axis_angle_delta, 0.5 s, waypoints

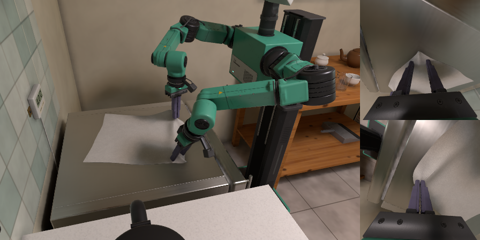R 432 67 43, 0 0 -100, 91 41 0, 2. L 476 273 16, 19 -38 -90, 89 45 1, 32. Camera 658 911 598, -23 -80 -55, -96 26 2

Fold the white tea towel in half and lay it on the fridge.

right position: 0.1 0.1 0.0; rotation: -0.46 0.89 -0.04 0.1; gripper: 0.5
left position: -0.4 -0.2 -0.8; rotation: 0.33 0.94 -0.03 0.6; gripper: 0.7
